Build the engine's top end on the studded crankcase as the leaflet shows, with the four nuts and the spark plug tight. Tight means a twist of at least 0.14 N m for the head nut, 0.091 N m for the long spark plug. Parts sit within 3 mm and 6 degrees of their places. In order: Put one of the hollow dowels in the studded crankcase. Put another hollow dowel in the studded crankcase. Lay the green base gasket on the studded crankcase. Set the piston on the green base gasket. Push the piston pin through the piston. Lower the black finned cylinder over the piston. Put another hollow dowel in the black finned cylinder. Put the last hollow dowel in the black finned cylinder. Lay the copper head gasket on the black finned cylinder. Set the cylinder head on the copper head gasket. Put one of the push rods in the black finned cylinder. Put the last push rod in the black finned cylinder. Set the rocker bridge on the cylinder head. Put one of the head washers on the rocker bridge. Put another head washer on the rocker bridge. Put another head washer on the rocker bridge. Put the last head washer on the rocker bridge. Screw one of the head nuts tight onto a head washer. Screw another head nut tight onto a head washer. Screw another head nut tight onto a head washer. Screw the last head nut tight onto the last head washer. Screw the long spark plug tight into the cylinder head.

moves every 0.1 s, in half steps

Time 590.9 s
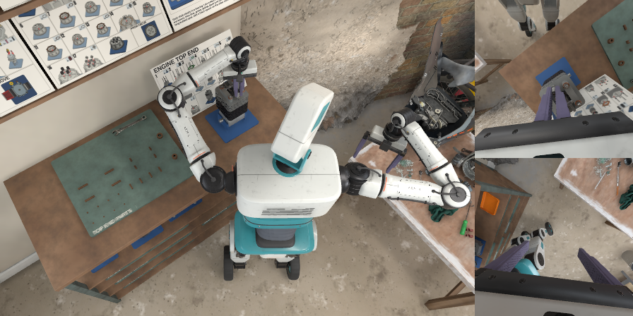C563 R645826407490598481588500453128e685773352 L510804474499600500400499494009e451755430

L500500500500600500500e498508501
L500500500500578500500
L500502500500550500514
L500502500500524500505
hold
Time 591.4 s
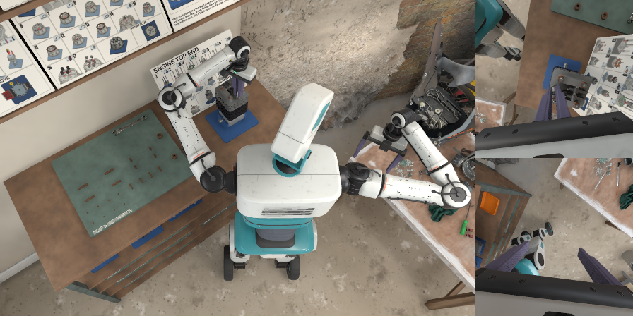C563 R645826407490598481588500453128e685773352 L510804474499600501415499553019e451756431

hold
hold
hold
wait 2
L500498500500484500500
L500498500500464500500
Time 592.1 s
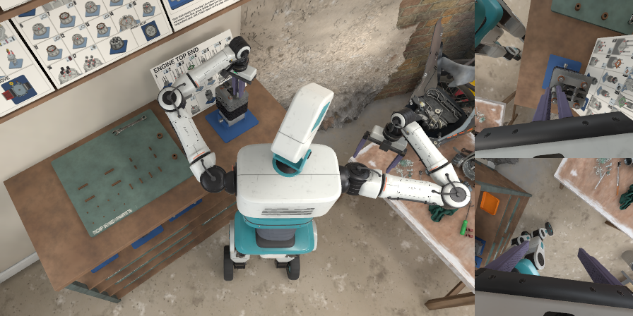C563 R645826407490598481588500453128e685773352 L510804474499600500413499549014e451756431

L500500500500434500500
L502500500500410500500
L502500500500398500500e501482494
L500500500500396500500
L500498500500396498500
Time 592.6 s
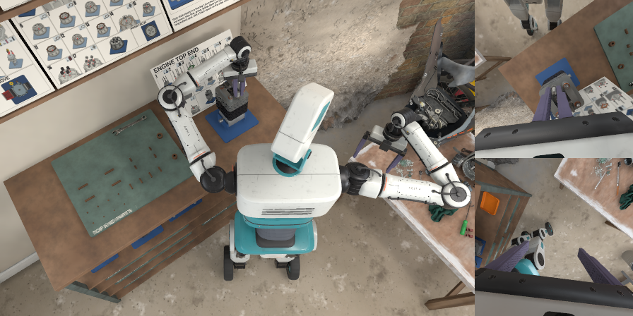C563 R645826407490598481588500453128e685772352 L510804475499600500404499470014e452753430

L500500500500396498500
L500500500500396500500e500484492
L500500500500396500500
L500500500500396498500
L498500500500396498500e501482490
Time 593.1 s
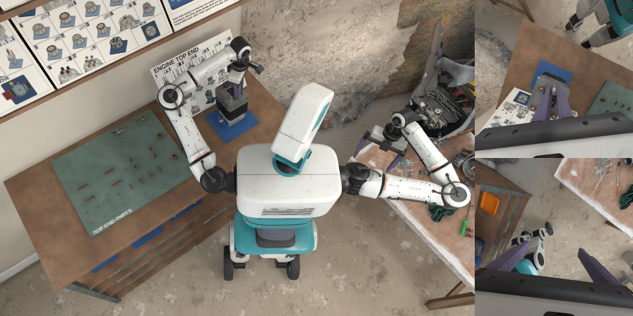C563 R645826407490598481588500453128e685772352 L510804475500600500472500404014e452750428

L498500500500396500500
L500498500500396498500
L500498500500396498500
L500500500500396500500
L500500500500396500500e506478491
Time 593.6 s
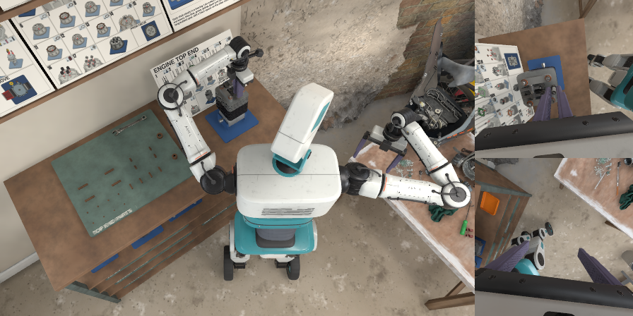C563 R645826407490598481588500453128e685773352 L509804475501600500564499423014e452745426

L500500500500396500500
L500500500500396498500
L500502500500396498500
L500500500500396500500e507478487
L500500500500396500500
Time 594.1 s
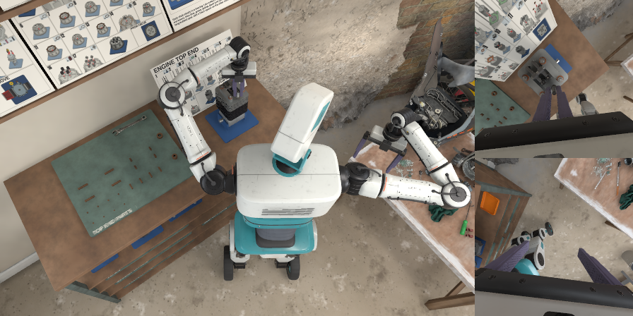C563 R645826407490598481588500453128e685773352 L509804474501600501599499511014e454740424

L500500500500396500500
L500500498500398500500
L502498500500396498500e512474486
L500500500500396498500
L500500500500396500500
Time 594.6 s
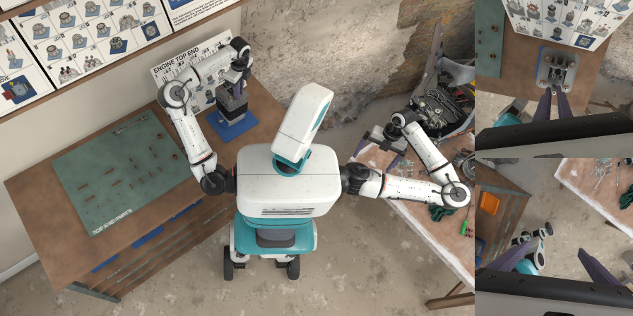C563 R645826407490598481588500453128e685773352 L509804474500600502546498589014e457734420

L502500500500402500500
L502500500500424500500
L500500500500450500500
L498500500500474500500
hold
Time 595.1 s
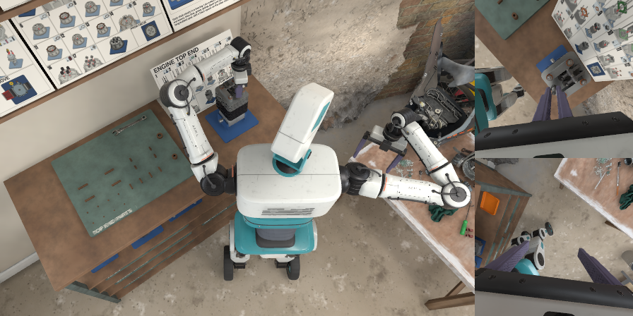C563 R645826407490598481588500453128e685773352 L510804474499600502487498599014e459730419

hold
L500500500500502500486
hold
hold
hold
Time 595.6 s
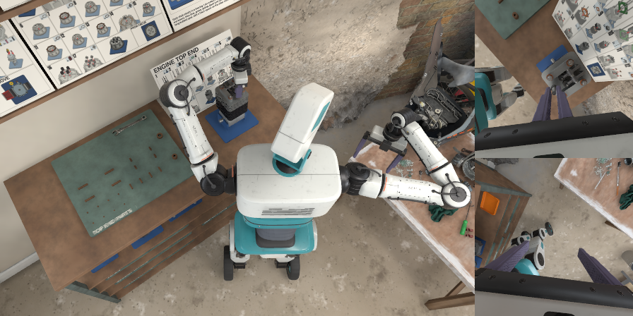C563 R645826407490598481588500453128e685773352 L510804474499600502487498599010e459730419

hold
hold
L500500500500502500500
L500500500500516500500
L500500500500536500500
L500500500500566500500
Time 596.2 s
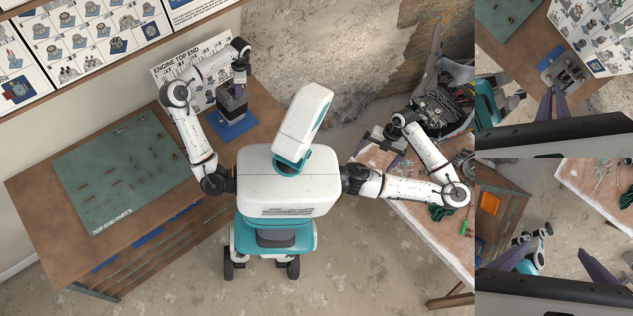C563 R645826407490598481588500453128e685773352 L510804474500600502500498600009e458731419

L500500500500590500500e489516510
L500500500500600500500
L500500500500604500500
L500500500500604500500
L500500500500604500500
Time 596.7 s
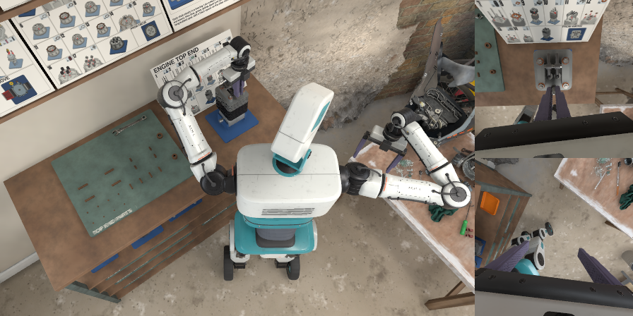C563 R645826407490598481588500453128e685772352 L509804474501600501580499560009e455737422

L500500500502604500500e492516506
L500500500502604500500
L500500500500604500500
L500500500500604500500
L500500500500604500500
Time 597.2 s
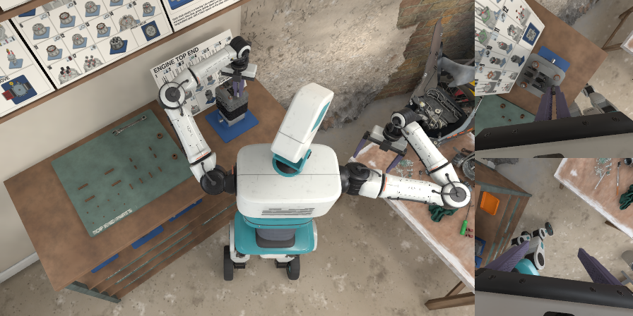C563 R645826407490598481588500453128e685773352 L509804475501600501594499467009e453743425

L500500500500604500500e496514507
L500500500500604500500
L500500500502604500500
L500500500502604500500
L500500500500604502500
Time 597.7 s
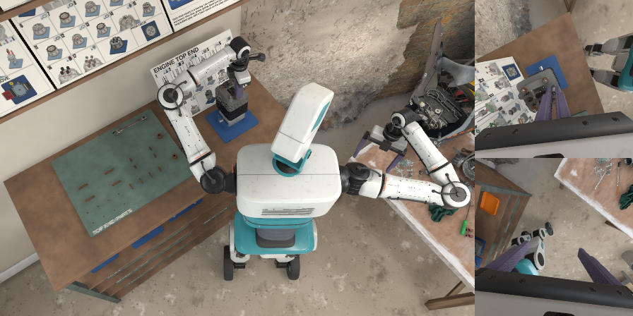C563 R645826407490598481588500453128e685773352 L510804475501600500525500403009e452748427

L500500500500604502500e500512506
L500500500500604500500
L500500500500604500500
L500500500500604500500
L500500500500604500500e499510504
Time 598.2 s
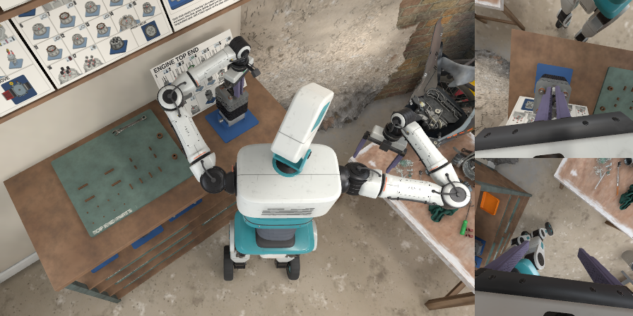C563 R645826407490598481588500453128e685773352 L510804475500600499433499426009e451752429

L500500500502604500500
L500500500502604500500
L500500500500604502500
L500500500500604502500
L500500500500600500500e499508504
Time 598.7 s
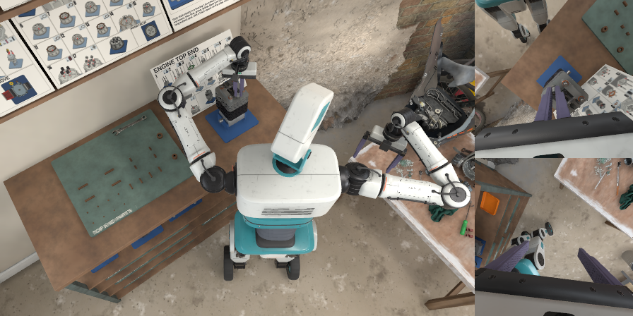C563 R645826407490598481588500453128e685773352 L510804474499600500401499514009e452756431

L500500500500576500500
L500500500502550500514
L500500500500526500505
hold
hold
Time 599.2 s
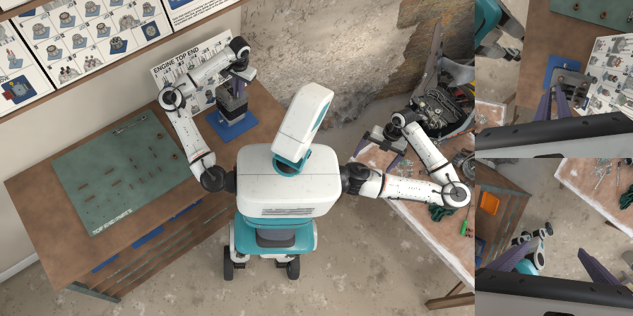C563 R645826407490598481588500453128e685772352 L510804474499600500415499553023e451757431

hold
hold
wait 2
L500500500500484500500
L500500500500462500500
L500500500500434500500
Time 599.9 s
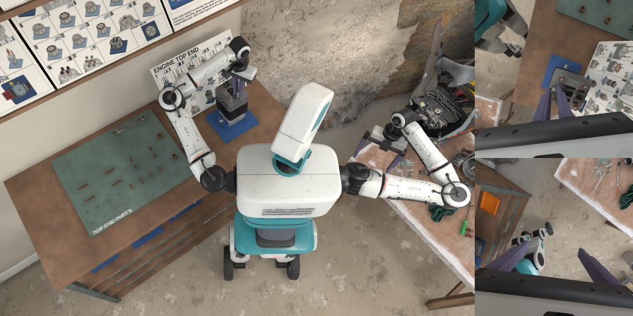C563 R645826407490598481588500453128e685772352 L510804474499600500409499541014e451756431

L500500500500410500500
L500500500500398500500e500484492
L500500500500396498500
L500498500500396498500
L500498500500396500500
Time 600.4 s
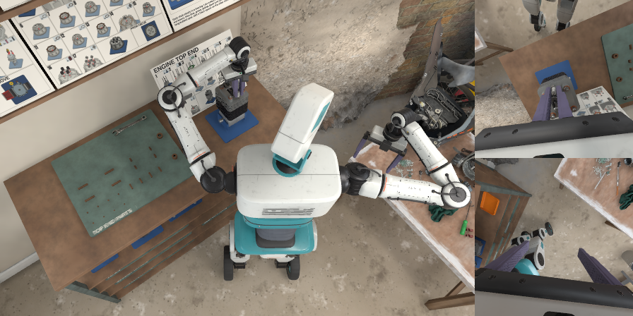C563 R645826407490598481588500453128e685773352 L510804475499600500412499452014e451753430

L502500500500396500500e502482492
L502500500500396498500
L500500498500396498500
L498500500500396500500
L498500500500396500500e502480492
